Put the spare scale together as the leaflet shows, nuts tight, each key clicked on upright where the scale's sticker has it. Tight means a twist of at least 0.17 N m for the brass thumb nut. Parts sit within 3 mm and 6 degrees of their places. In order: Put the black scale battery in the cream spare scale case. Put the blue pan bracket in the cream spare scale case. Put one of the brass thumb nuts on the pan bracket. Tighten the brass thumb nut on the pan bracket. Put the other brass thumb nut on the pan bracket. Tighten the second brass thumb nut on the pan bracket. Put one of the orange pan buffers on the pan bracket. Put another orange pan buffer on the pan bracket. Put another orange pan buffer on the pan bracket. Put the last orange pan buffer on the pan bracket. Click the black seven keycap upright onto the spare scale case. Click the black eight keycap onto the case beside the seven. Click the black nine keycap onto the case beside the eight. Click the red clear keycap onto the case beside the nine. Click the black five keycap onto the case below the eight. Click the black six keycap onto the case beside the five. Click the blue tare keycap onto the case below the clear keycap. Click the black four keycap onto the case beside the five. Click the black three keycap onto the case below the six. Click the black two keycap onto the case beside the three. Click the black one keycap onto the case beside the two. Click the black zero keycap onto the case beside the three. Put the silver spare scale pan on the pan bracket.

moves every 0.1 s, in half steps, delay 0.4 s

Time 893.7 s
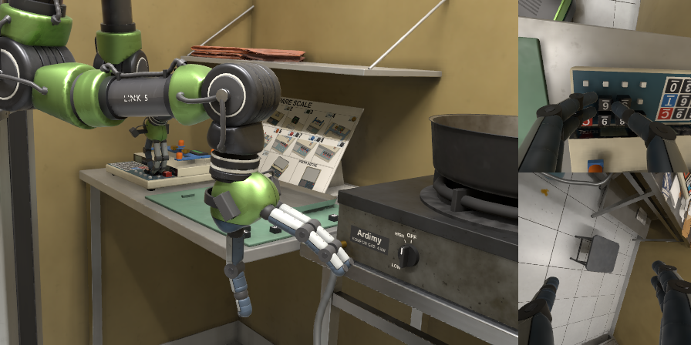C512 R511567410553581475573441465126t500425646i512574647m488574647e419511453 L422589664496600506439492579020t500518644i512481646m488481647e424514563

Lt500491500
L504496502t500495500
L502502500t500495500i500505500m500505500
L502506498t500498499i500502499m500502499
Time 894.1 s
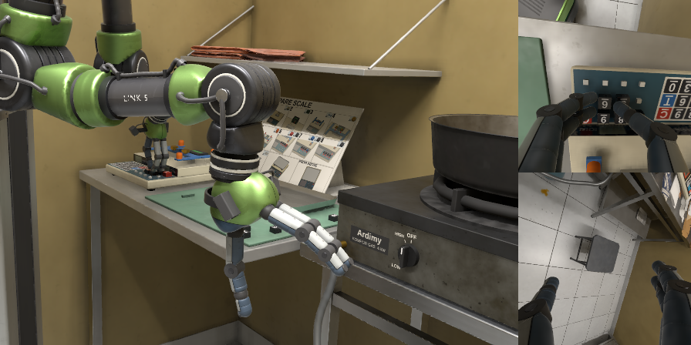C512 R511567410553581475573441465126t500425646i512574647m488574647e419511453 L422587665498600503436496577021t500520645i512482647m488482647e425514565

L502508496t500498500i500502500m500502500
L502508496t500498499i500502499m500502499
Lt500500501i500501501m500501501
L504504499t500498500i500501500m500501500
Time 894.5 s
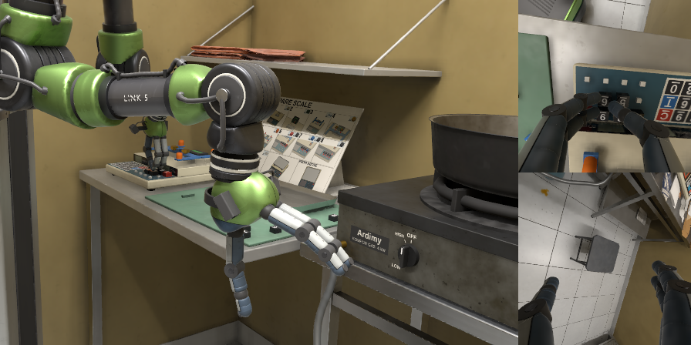C512 R511567410553581475573441465126t500425646i512574647m488574647e419511453 L422587665500600500435500576009t500513646i512487647m488487647e425513567

Lt500500501
Li500501500
Lt500501500
hold
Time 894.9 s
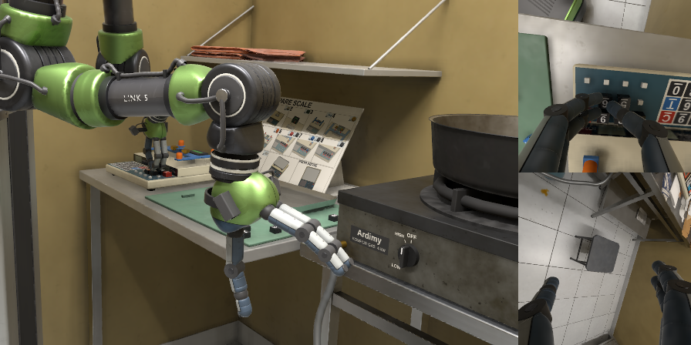C512 R511567410553581475573441465126t500425646i512574647m488574647e419511453 L422588665500600500435500576006t500511645i512489646m488489646e425513567

L502502498
L502502498500500498500
Lt500501500
hold
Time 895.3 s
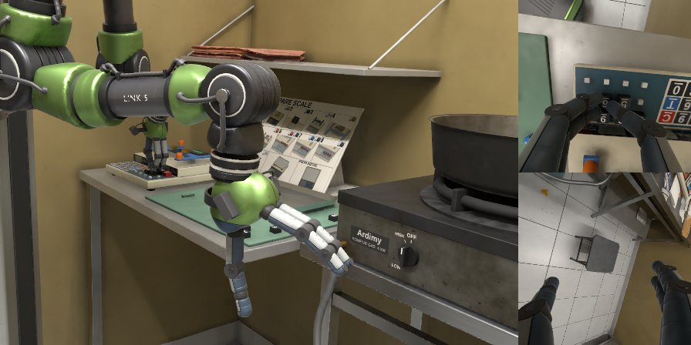C512 R511567410553581475573441465126t500425646i512574647m488574647e419511453 L422588665500600500435500576005t500511646i512489647m488489646e425513567

L502502498500500500500i500501500
hold
L502504498
L502506498
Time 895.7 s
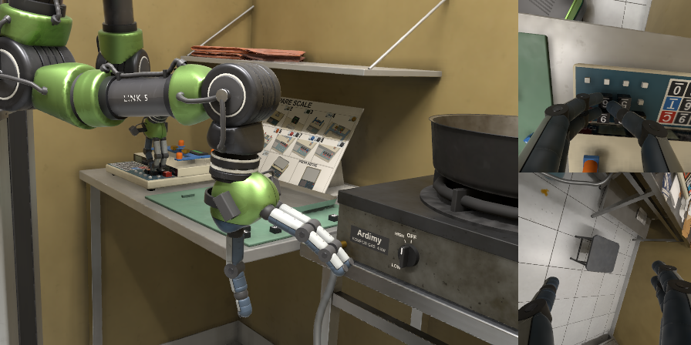C512 R511567410553581475573441465126t500425646i512574647m488574647e419511453 L422588665501600500435500576005t500511645i512489647m488489646e425513567

L502508498t500501501
L502510498
L502514498
L504514499
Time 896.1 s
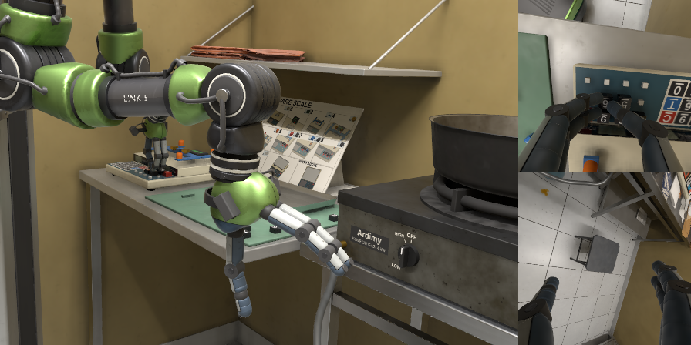C512 R511567410553581475573441465126t500425646i512574647m488574647e419511453 L422588665501600500435500576005t500512645i512489647m488489646e425513567

hold
hold
hold
L504504500t500507501i500496501m500496501
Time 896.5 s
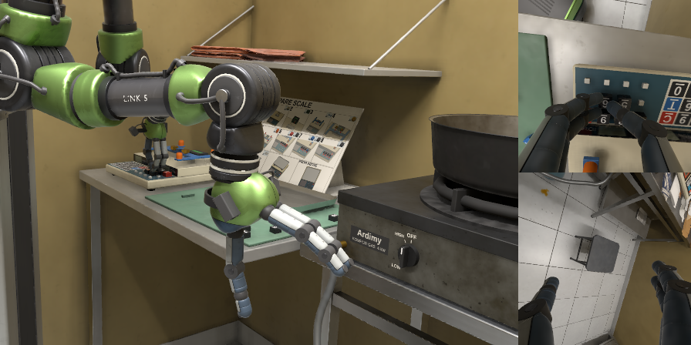C512 R511567409553581475573441465126t500425646i512574647m488574647e419511453 L422588665500600500435500576005t500511645i512489646m488489646e425513567

L504494500t500508501m500495501
L506478501500494500500t500517500i500486500m500488500
L510464499500486500500t500512500i500485500m500491500
L521456497498466498500t500511500i500491500
L533460492497446496500t500501500i500498500
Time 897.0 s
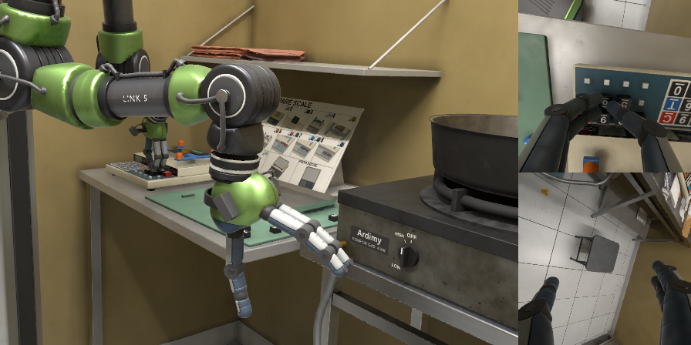C512 R511567409553581475573441465126t500425646i512574647m488574647e419511453 L422589665500600500435500576008t500513645i512489646m488488647e425513568

L549468492497420494500t500498500
L559480495497402494500t500497500
L565490494497390492500t500498500i500501500
L565496496497386492500
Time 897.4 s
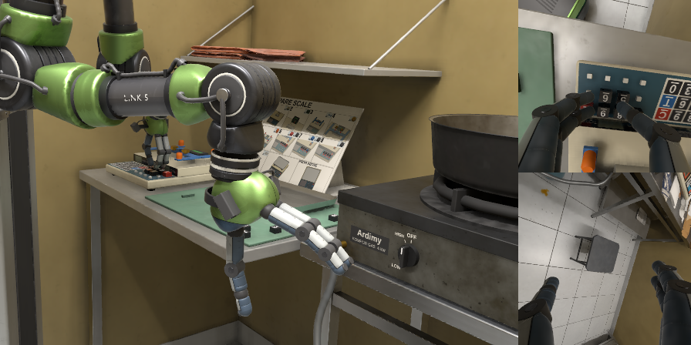C512 R511567410553581475573441465126t500425646i512574647m488574647e419511453 L423585665501600500430501572032t500526646i512476647m488478647e425513567

L565502496497384490500t500499500
L563504496500384488500
L561508496501384488500
L561510496503384488500
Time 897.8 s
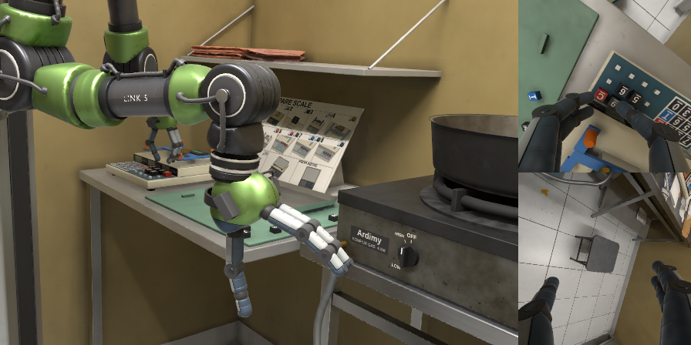C512 R511567410553581475573441465126t500425646i512574647m488574647e419511453 L432581664506600500404506526030t500524646i512477647m488478647e429511577

L563512496505384491500
L563512494505382493500
L560512491505382495500
L556510489502382496500
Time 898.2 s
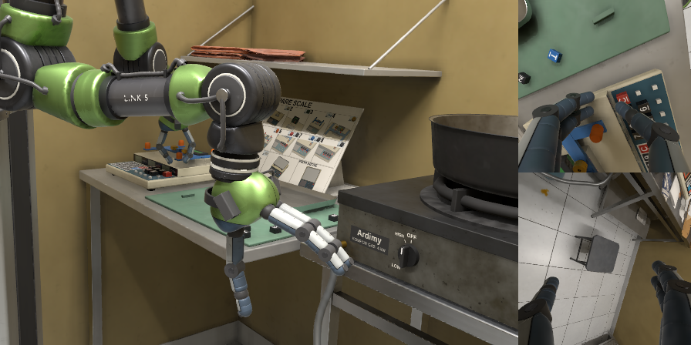C512 R511567410553581475573441465126t500425646i512574647m488574647e419511453 L442581664511599506407512465029t500524645i512477647m488478647e432508585

L552506486500384498500
L550504484498384498500
L548500484496382500500
L547500482494382497500
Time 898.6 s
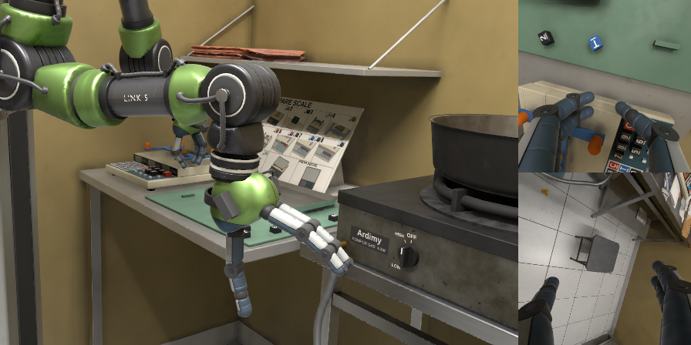C512 R511567410553581475573441465126t500425646i512574647m488574647e419511453 L450583664509599515439517423029t500524645i512477647m488478647e434507587

L545500481492382497500
L543502481493384495500
L541504481493384495500
L539506479493384493500
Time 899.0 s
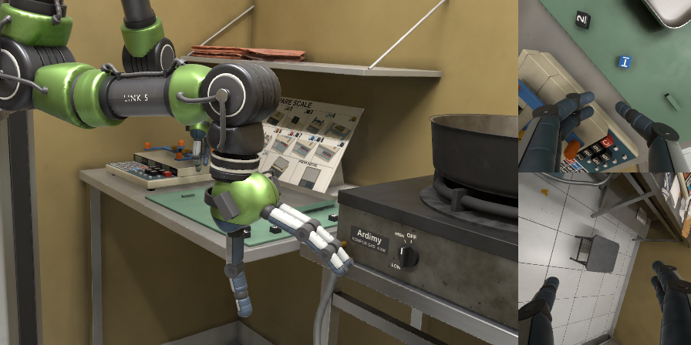C512 R511567410553581475573441465126t500425646i512574647m488574647e419511453 L458584663499598518496518402029t500524645i512477647m488478647e435506589

L537510478495388493500
L535514480497398494500
L529520481499416494500
L522522487499438496500
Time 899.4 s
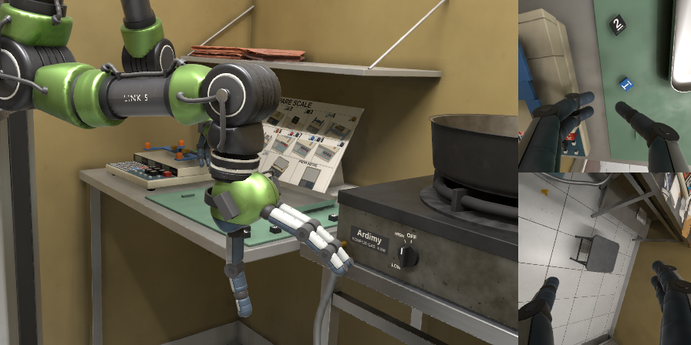C512 R511567410553581475573441465126t500425646i512574647m488574647e419511453 L464584661491599511554514417029t500524645i512477647m488478647e435507587

L515522490500458496500
L509520493500474498500
L507518493
L505516495500492500500
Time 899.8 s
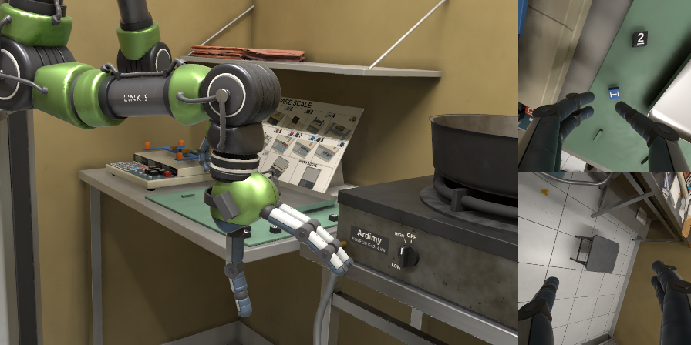C512 R511567410553581475573441465126t500425646i512574647m488574647e419511453 L469586658490599504590510459029t500524645i512477647m488478647e433509582

L503512494
hold
hold
hold
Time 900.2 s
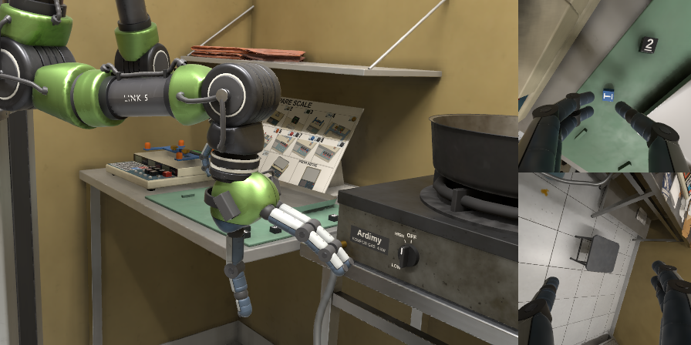C512 R511567410553581475573441465126t500425646i512574647m488574647e419511453 L471589657491600501597509477029t500524645i512477647m488478647e433510579

hold
L504520500500502500500
L506536503
L508542503502502498500
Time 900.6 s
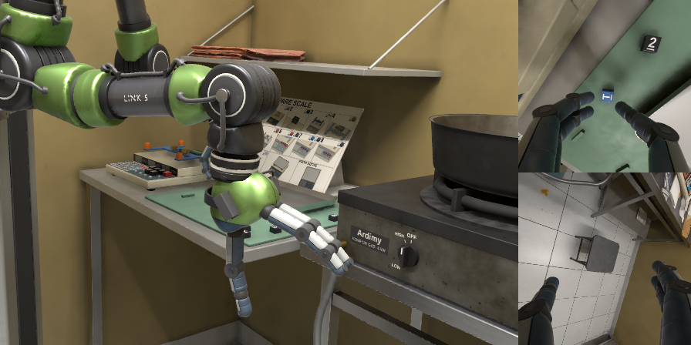C512 R511567410553581475573441465126t500425646i512574647m488574647e419511453 L471590656491600501597509478029t500524645i512477647m488478647e433510579

L508536501
L504524499
L502516496
L502510496
L502508498t500496500i500504500m500505500
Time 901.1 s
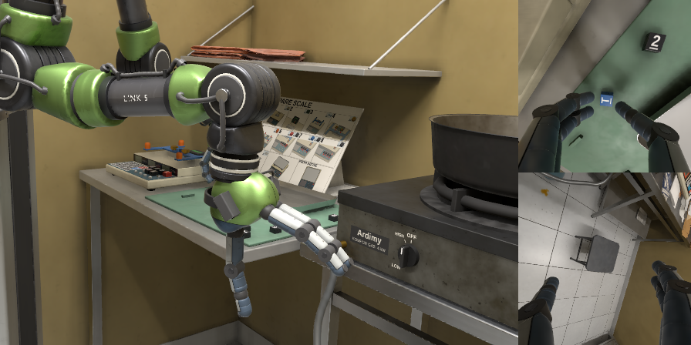C512 R511567410553581475573441465126t500425646i512574647m488574647e419511453 L471594657491600501597509477029t500524645i512477647m488478647e433509581

L502506498t500495500i500505500m500506500
Lt500495500i500505500m500506500
Lt500495500i500505500m500506500
Lt500495500i500505500
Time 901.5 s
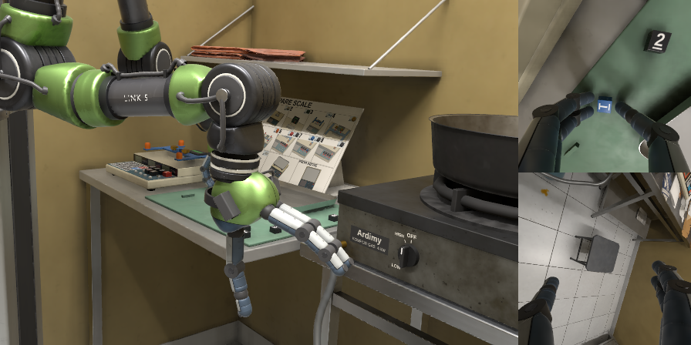C512 R511567410553581475573441465126t500425646i512574647m488574647e419511453 L472598657492600502597508477029t500524645i512477647m488478647e434509582

Lt500499500i500501500m500502499
Lt500497498i500502499m500504498
Lt500493497i500505498m500506497
L500500498t500492497
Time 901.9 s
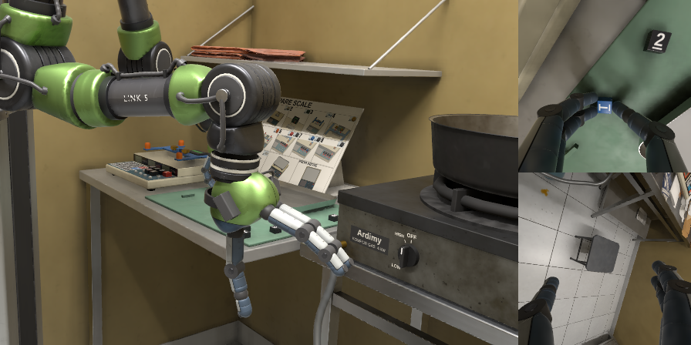C512 R511567410553581475573441465126t500425646i512574647m488574647e419511453 L472598657492600502597508477018t500518645i512483647m488484647e434509582

L500478496500502502500i500506498m500506498
L497454496500506502500t500494498i500504498m500505498
L488442497500522502500t500496499i500503499m500504499
L474444499501540504500
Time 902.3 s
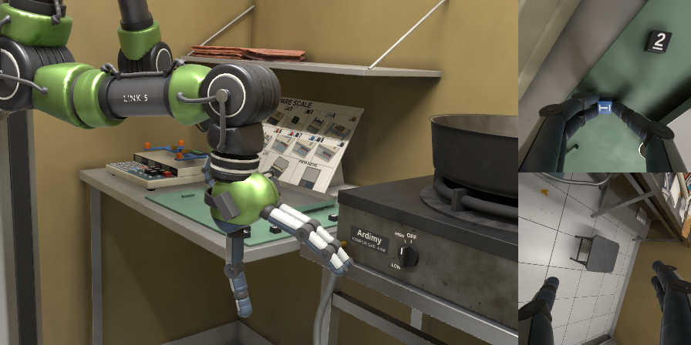C512 R511567410553581475573441465126t500425646i512574647m488574647e419511453 L472598657492600502597508477016t500517645i512484646m488485646e434509582

L455456502501566506500t500495499i500504499m500505499
L441466503503586508500t500493498i500505498m500506498
L431476501505600509500
L425480501507606509500m500507497
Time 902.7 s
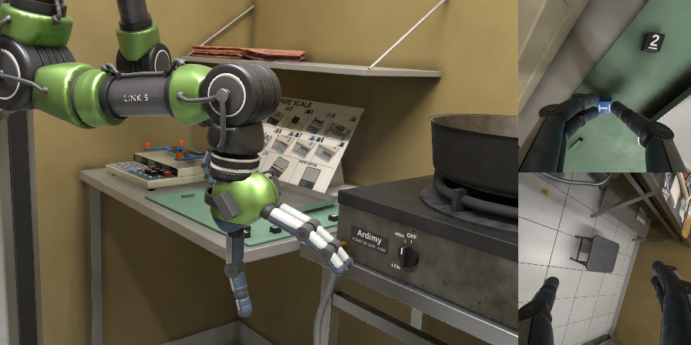C512 R511567410553581475573441465126t500425646i512574647m488574647e419511453 L471592657492600503596509472016t500517645i512484646m488485646e433510580

L426484499509608511500t500492497i500505498
L424486499511610511500m500507498
L424488499513610510500
L422490498513610508500
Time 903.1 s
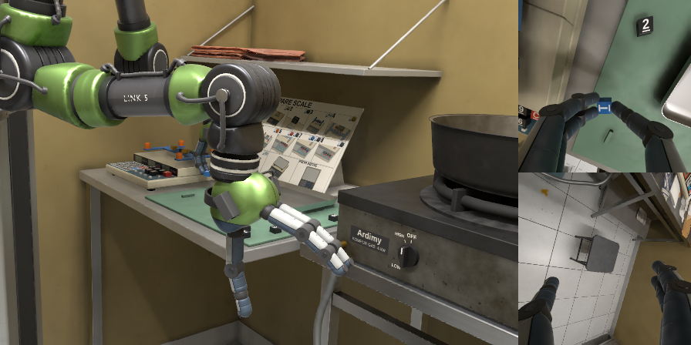C512 R511567410553581475573441465126t500425646i512574647m488574647e419511453 L463587657490599508579513439015t500517645i512484646m488485647e432509581

L419494502511610505500
L421498504508610503500
L423498506498610504500
L427498507489608507500
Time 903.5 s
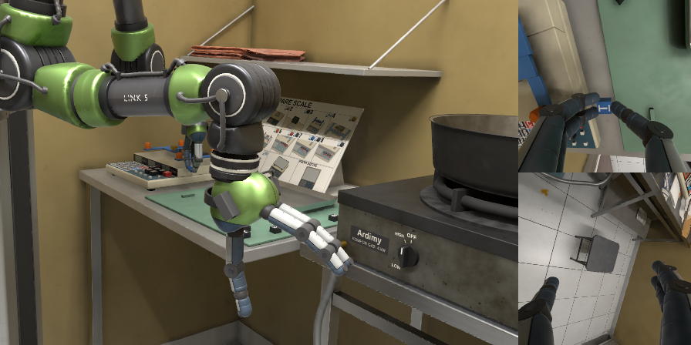C512 R511567410553581475573441465126t500425646i512574647m488574647e419511453 L450584658495598521525521406015t500516645i512485646m488485647e429511578

L435496508482598512500
L443498505478586515500
L457506503480566516500
L472512500484546512500
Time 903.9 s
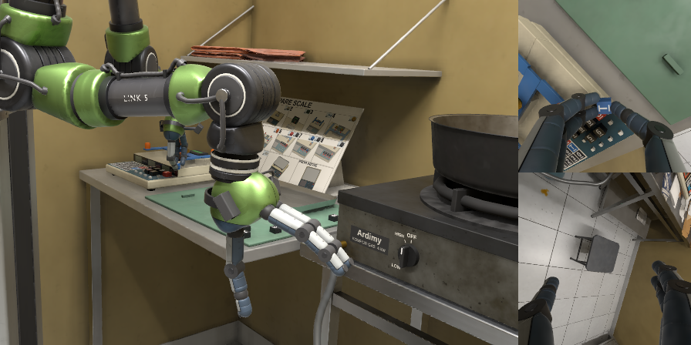C512 R511567410553581475573441465126t500425646i512574647m488574647e419511453 L439584659506597525476525406014t500516645i512485646m488485647e427511576

L484518500491528509500
L492518499t500496499i500503500m500506498
L498516500
L500514498500502502500
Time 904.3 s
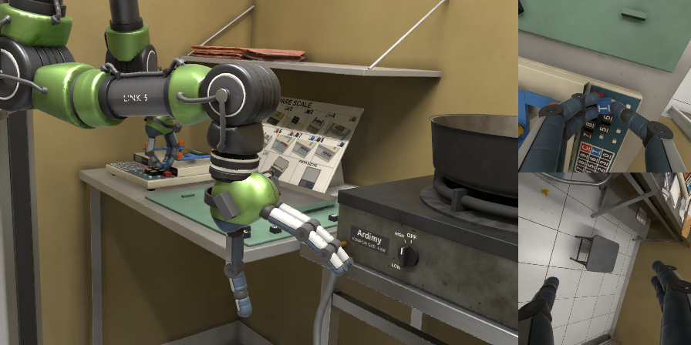C512 R511567410553581475573441465126t500425646i512574647m488574647e419511453 L429583659509599511433514427014t500516645i512485646m488485647e426510581

L502510498
L502508498
hold
hold
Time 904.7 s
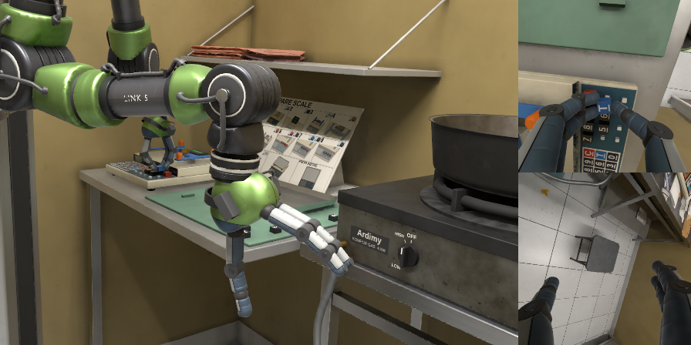C512 R511567410553581475573441465126t500425646i512574647m488574647e419511453 L427586660507600506424509435015t500517645i512484646m488485647e427509584

hold
hold
L501500494500512500500
L501500492500524500500
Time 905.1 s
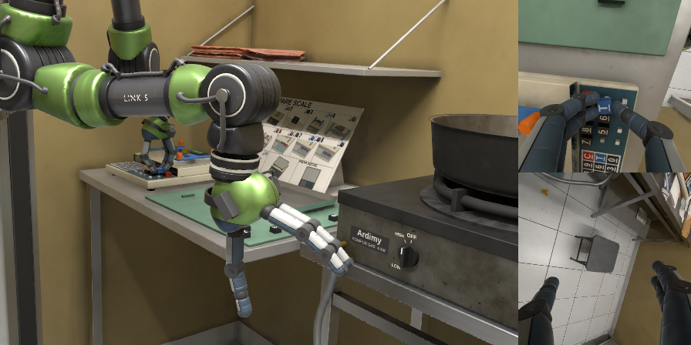C512 R511567410553581475573441465126t500425646i512574647m488574647e419511453 L427588660507600506424509435015t500517645i512485647m488485647e427509584

L501500490500528500500
L503500492500526500500
L503500494502518502500
L504500497502512502500
L504502497500508500500
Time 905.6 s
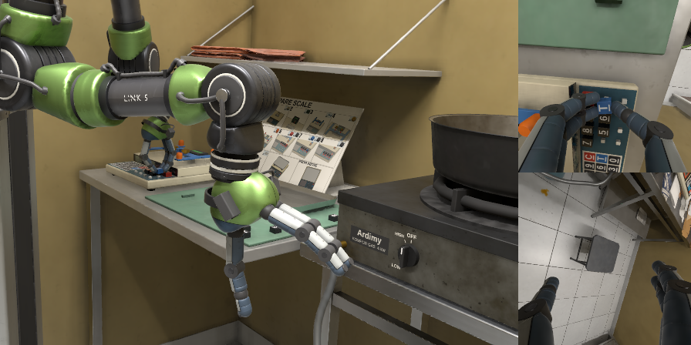C512 R511567410553581475573441465126t500425646i512574647m488574647e419511453 L427588659507600505422509439015t500517645i512485647m488485647e427509583

L502500498500506500500
L502500498
hold
hold
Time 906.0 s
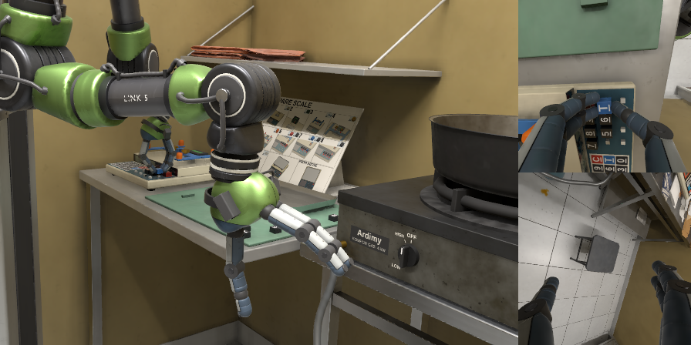C512 R511567410553581475573441465126t500425646i512574647m488574647e419511453 L427588659507600505415509448015t500517645i512485647m488485647e427510581

hold
L504504499
L504508499
L504508499
